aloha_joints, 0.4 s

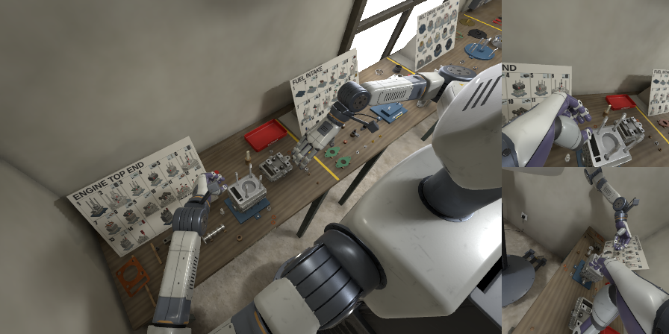R joints 68 61 -77 131 93 -58 -26, 357 -117 260, 0 0 -100, -2 100 0, 96, tips 14 -28 114, 21 121 115, 4 122 115, -13 123 112, -28 118 91. L joints 1 65 -18 125 65 -35 55, 461 196 239, 3 -73 -69, -100 -3 0, 11, tips 13 -37 122, 22 -60 124, 3 -66 125, -13 -68 122, -28 -69 110. Torso joints 830. Base. Camera 88 344 950, 44 -31 -84, -58 -82 0
[0.017, 1.138, -0.306, 2.187, 1.134, -0.616, 0.961, 0.12, 0.013, -0.037, 0.122, 0.022, -0.060, 0.124, 0.003, -0.066, 0.125, -0.013, -0.068, 0.122, -0.028, -0.069, 0.110, 1.188, 1.062, -1.340, 2.294, 1.628, -1.020, -0.453, 1.00, 0.014, -0.028, 0.114, 0.021, 0.121, 0.115, 0.004, 0.122, 0.115, -0.013, 0.123, 0.112, -0.028, 0.118, 0.091, 0.830, 0.000, 0.000, 0.000]

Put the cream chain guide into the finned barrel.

[0.453, 0.922, -0.510, 2.240, 0.851, -1.176, 1.116, 0.26, 0.015, -0.027, 0.124, 0.021, -0.067, 0.126, 0.003, -0.067, 0.125, -0.013, -0.067, 0.122, -0.028, -0.069, 0.110, 1.188, 1.064, -1.340, 2.294, 1.630, -1.019, -0.456, 1.00, 0.015, -0.028, 0.114, 0.022, 0.121, 0.114, 0.004, 0.122, 0.115, -0.013, 0.122, 0.112, -0.029, 0.118, 0.091, 0.829, 0.000, 0.000, 0.000]
